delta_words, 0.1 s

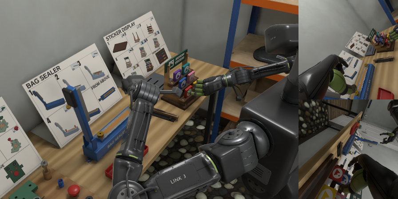R 213 844 1211, -73 36 59, -63 1 -78, 41, tips 15 8 125, 15 85 126, 7 43 73, -10 41 64, -22 39 57. L -44 647 870, -17 91 37, 15 39 -91, 41, tips 15 -8 124, 14 -85 125, 6 -43 74, -10 -41 66, -21 -39 60. Base. Camera 946, 0 60 80, 100 0 0

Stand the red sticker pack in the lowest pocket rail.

R right 25 up 35 near 24 tipaway 0 open 1t500499500i500501500m500500500r500500501l500500501 L right 0 open 1t500501500i500499500m500500500r500500500l500500500 B500500500
